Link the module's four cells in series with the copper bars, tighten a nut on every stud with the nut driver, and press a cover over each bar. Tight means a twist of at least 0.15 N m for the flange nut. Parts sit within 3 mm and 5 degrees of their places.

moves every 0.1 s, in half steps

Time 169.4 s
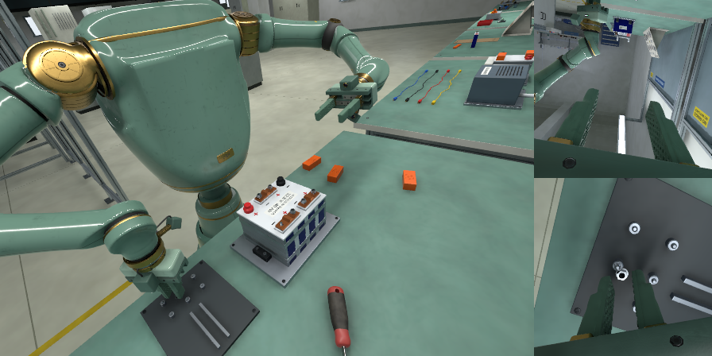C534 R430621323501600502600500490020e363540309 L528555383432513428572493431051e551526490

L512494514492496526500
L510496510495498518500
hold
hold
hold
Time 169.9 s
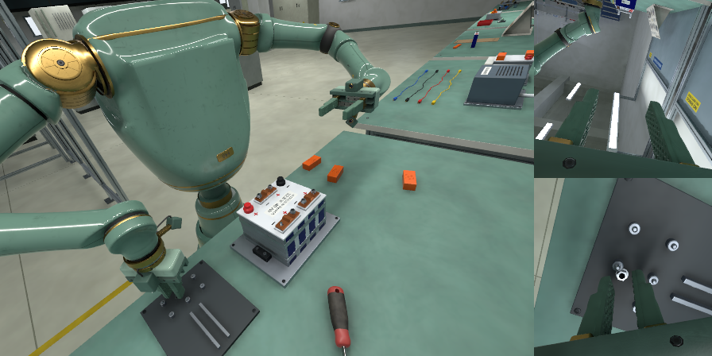C534 R430621323501600502600500490020e364540309 L530554385433500426574500433051e550528490

hold
hold
hold
hold
L497500500
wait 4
R500502500
R500504500
R499508502
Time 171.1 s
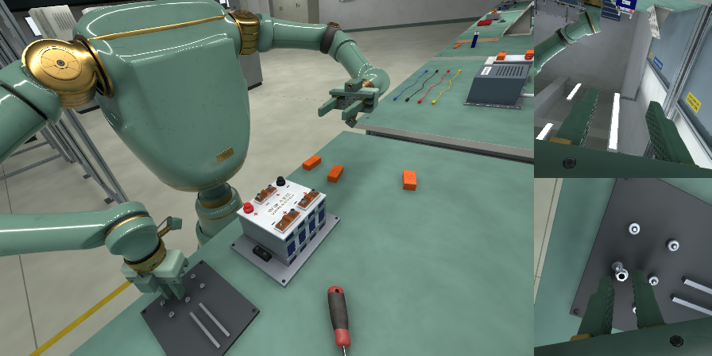C534 R431622323501600502600500490020e364540309 L530554385433500426574500433051e550528490

R499508502
R500510500
R500508500
R499506502
R499504502
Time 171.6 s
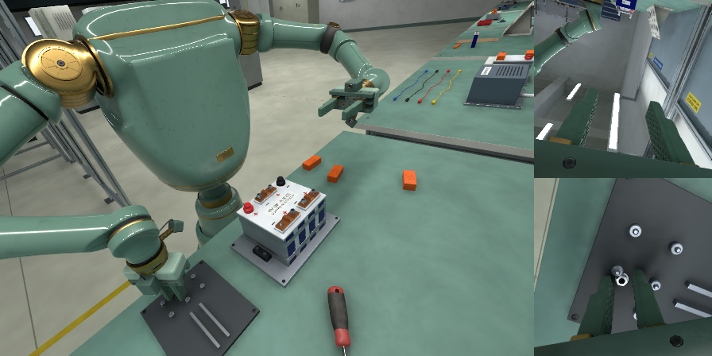C534 R430624323501600502600500490020e364541310 L530554385433500426574500433051e550528490

hold
hold
hold
R500500500500500500497
hold
R500498500500500500497
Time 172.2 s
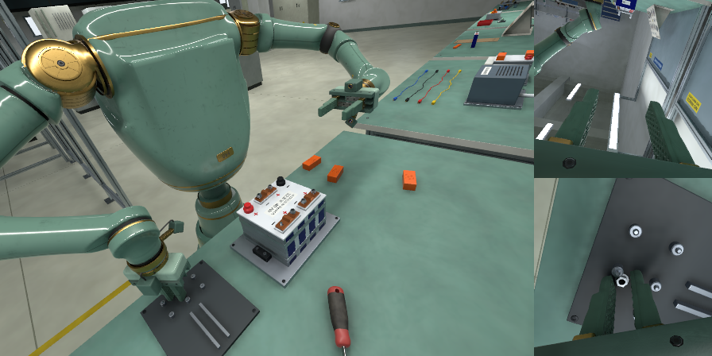C534 R431624323501600502600500490015e364541310 L530554385433500426574500433051e550528490

hold
R500498500500500500497
hold
R499500502500500500497
hold
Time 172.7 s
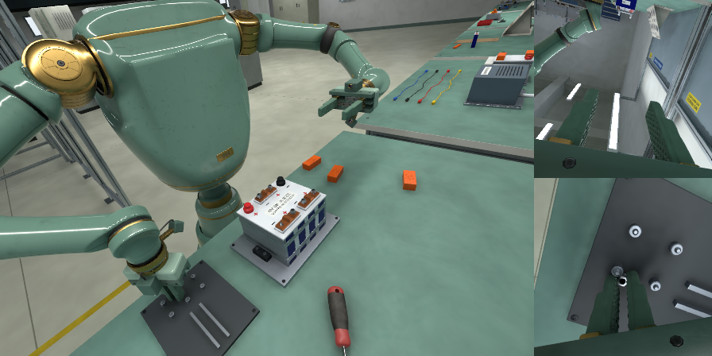C534 R431624323501600502600500490010e364541310 L530554385433500426574500433051e550528490

hold
R498500499
hold
hold
hold
hold
R500500500500500500497
R500500500500500500506
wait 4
R500494500
R500484500
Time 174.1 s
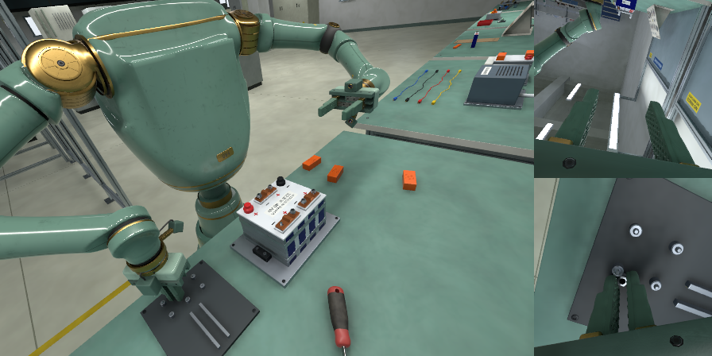C534 R430624323500600502600500490010e364541310 L530554385433500426574500433051e550528490

R500472500
R502464501500498500500
R507458505500488500500
R514454508500478500500
R525456510500468500500
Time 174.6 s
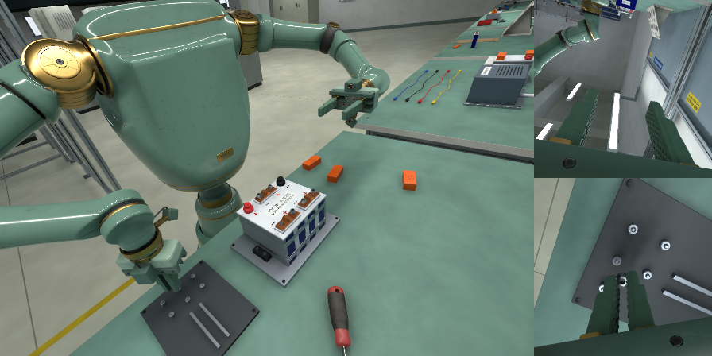C534 R432614324501600502600499498010e364537308 L530554385433500426574500433051e550528490

R530462514500462500500
R531466515500458500500
R531466515500458500500
R533466516500458500500
R533466516500458500500
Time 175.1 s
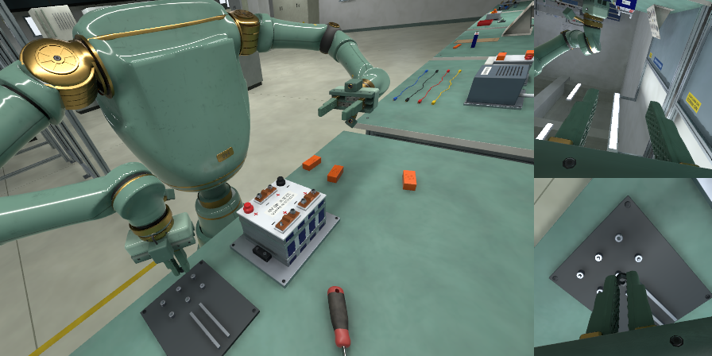C534 R440605327500600502594499534010e371539306 L530554385433500426574500433051e550528490

R533466516500458500500
R532466517498458499500
R532464517498458499500
R532464517500458500500
R531466515500458500500
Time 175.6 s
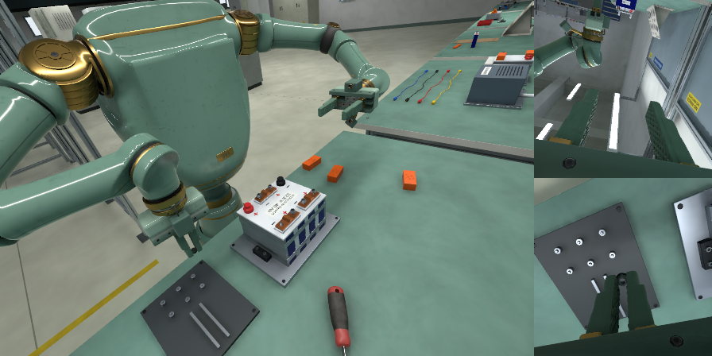C534 R448596332500600501574499567010e381541303 L530554385433500426574500433051e550528490

R532468513500458500500
R532470513500458500500
R535472513500458500500
R540480513500458500500
R541486514500460500500
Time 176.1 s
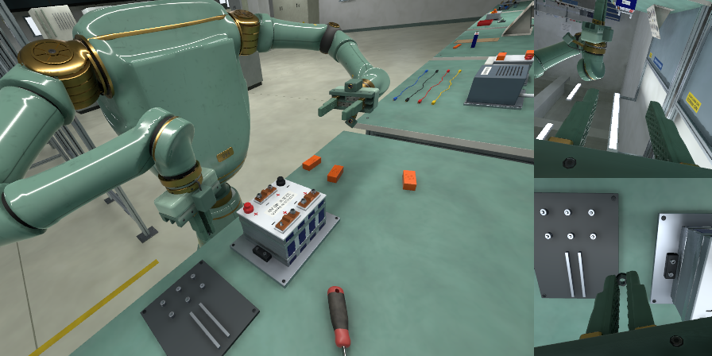C534 R457589335499600501543500590010e393541301 L530554385433500426574500433051e550528490

R541490514500460500500
R542490513500458500500
R544490511498458499500
R542490513500458500500e549514507
R542490510500458500500
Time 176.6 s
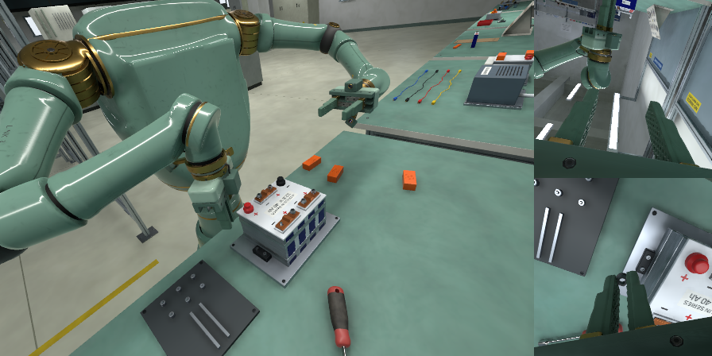C534 R468586339499600500507500600010e406544302 L530554385433500426574500433051e550528490

R543490508501458498500
R543490508500458497500
R544490511498458499500
R544490511498458499500
R544490511500458500500
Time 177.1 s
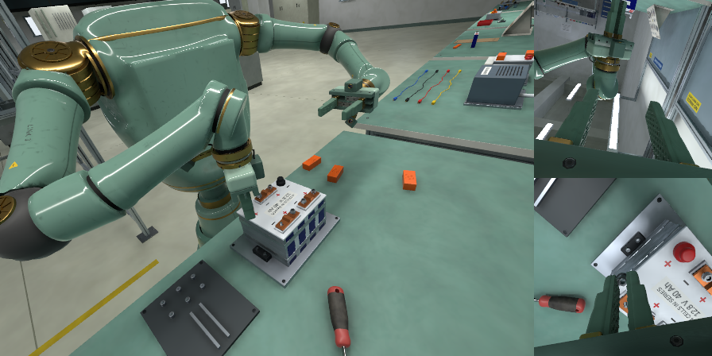C534 R479584341499600499469500595010e418545305 L530554385433500426574500433051e550528491

R540496509500460500500
R540502506500460500500
R538510505501458498500e530526526
R538514505501458498500
R533520501498462499500
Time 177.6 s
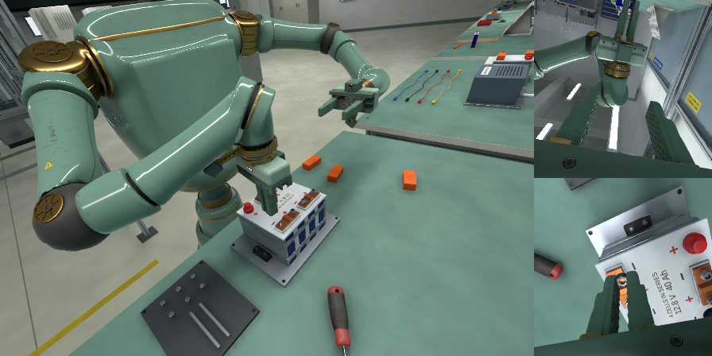C534 R489585342499600500436499577010e427549311 L530554385433501426574500433051e550528491

R528524502498468499500
R516528502498482499500
R506528502
R500516500
hold
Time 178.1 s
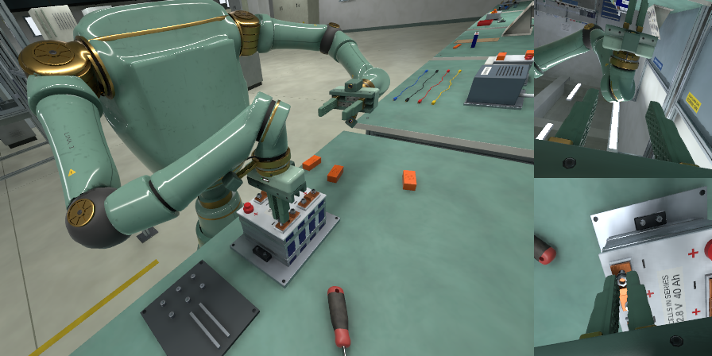C534 R493591343499600499425500566010e429555316 L530554385433501426574500433051e550528491

hold
hold
R500502500e500508507
hold
R499504502
R498504499500500500500
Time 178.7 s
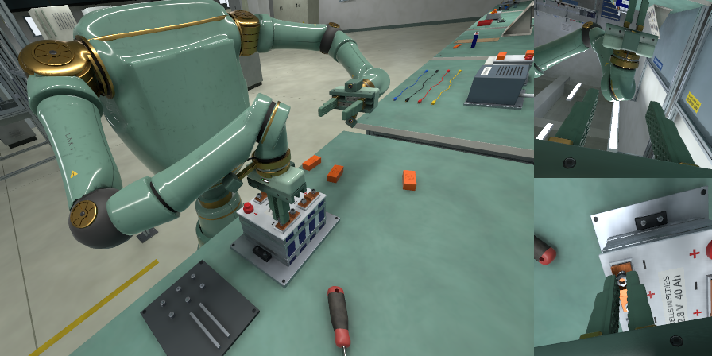C534 R493592342499600499425500567010e429556317 L530554385433500426574500433051e550528491

R498504499
R497502500
hold
hold
R500500500
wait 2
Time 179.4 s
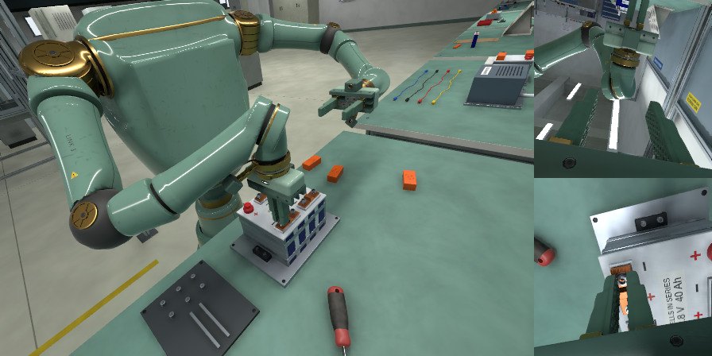C534 R493593342499600499425500567010e429557317 L530554385433500426574500433051e550528491

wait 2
R499500502
R499502502
hold
R500502500
R500502500
R499504502
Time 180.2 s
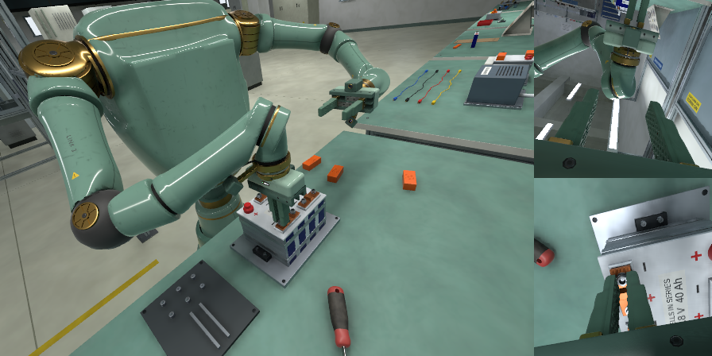C534 R493593342499600499425500567010e428557318 L530554385433500426574500433051e550528491

hold
R499498502
hold
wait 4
R499500502500508500500
R499500502500526500500
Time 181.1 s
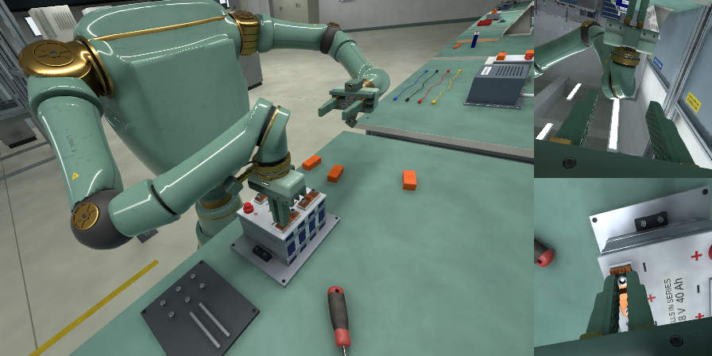C534 R493594342499600499427500568010e428557318 L530554384433500426574500433051e550528490

R500502500500550500500
R498504499500574500500
R498504499501594498500
R498504499500604500500
R498502499502608501500
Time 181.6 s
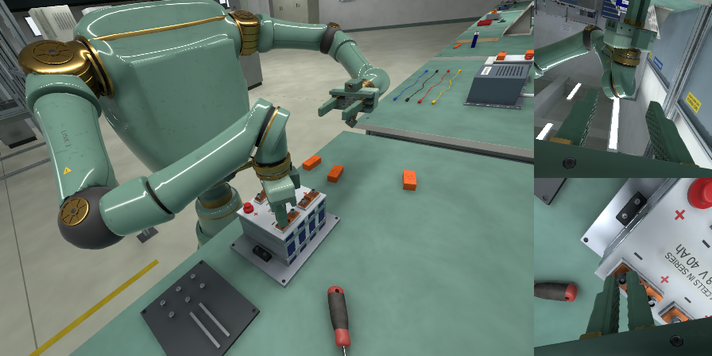C534 R494594343499600500486500599010e429553314 L530554385433500426574500433051e550528491

R498502499502610501500
R497500500500610500500
R497502500500608500500
R497502500500610500500
R497502500500610500500
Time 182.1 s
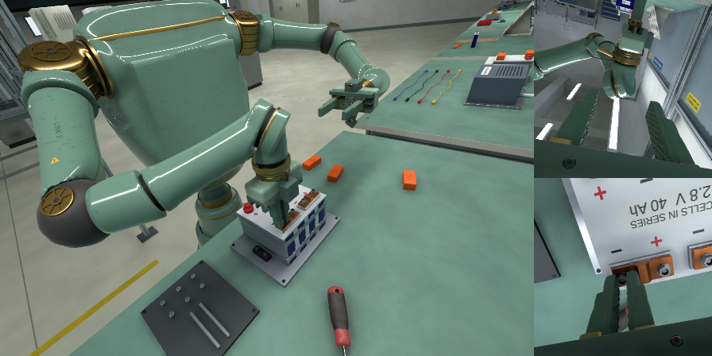C534 R494594342500600501575500567010e429547311 L530554384433500426574500433051e550528490

R496500502500608500500
R496502502502608501500
R496502502502608501500
R498500503500608500500
R498500503500610500500
